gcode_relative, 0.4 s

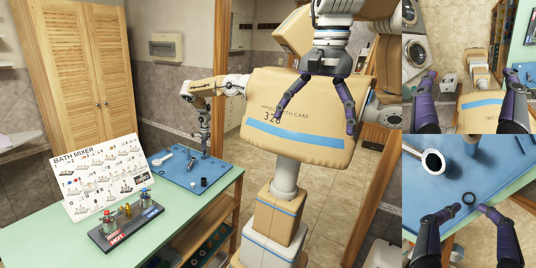R -145 -579 56, 0 0 -100, -69 -73 0, 30, tips 0 -24 146, 0 23 146. L 386 120 595, 1 0 -100, 0 -100 0, 126, tips 0 75 146, 0 -74 147. Base. Camera 891 212 759, -72 -57 -40, -62 78 1

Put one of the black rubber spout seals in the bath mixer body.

T1 G91 G1 X2.1 Y0.8 Z-28.3
T2 G91 G1 X-0.1 Y-0.1 Z0.0
